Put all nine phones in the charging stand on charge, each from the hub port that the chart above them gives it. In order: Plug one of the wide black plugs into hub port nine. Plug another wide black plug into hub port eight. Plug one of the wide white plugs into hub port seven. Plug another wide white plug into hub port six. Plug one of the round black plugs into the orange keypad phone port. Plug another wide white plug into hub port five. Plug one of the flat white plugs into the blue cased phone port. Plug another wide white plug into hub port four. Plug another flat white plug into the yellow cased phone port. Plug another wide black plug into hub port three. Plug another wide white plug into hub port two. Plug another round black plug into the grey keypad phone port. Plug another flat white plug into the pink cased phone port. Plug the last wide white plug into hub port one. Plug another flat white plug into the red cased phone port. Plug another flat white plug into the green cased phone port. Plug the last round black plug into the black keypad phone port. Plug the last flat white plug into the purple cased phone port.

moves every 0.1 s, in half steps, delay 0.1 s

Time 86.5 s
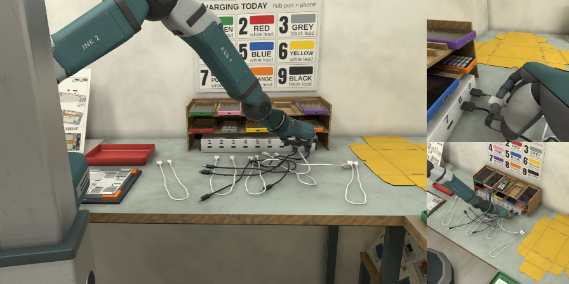C516 R558578502511577563599499484004t518534606i518560608m507544567e471477439

R479528537500494500500t502513493i503486492m500500497
R492516520t501509495i502490494m500500497
Rt500509496i502490495m500501498
R500500503500500500500
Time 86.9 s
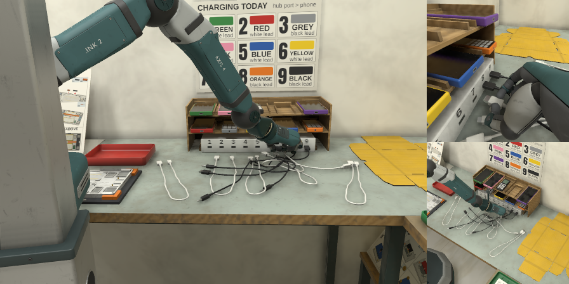C516 R552584509508577563599499489004t519533606i518560608m507544564e470480444

R500500503
hold
hold
hold
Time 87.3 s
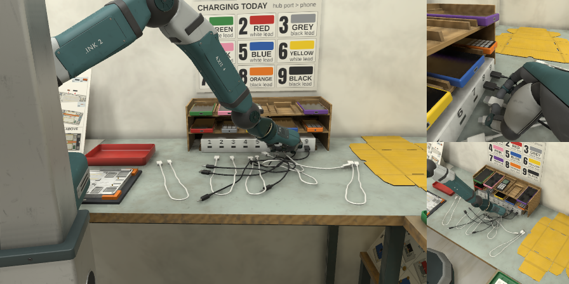C516 R552584509508577564599499489004t518533606i518560608m507545562e470480444

hold
R497500506499496499500
R498500511497494494500
R498500514497494494500
R499500513498496496500
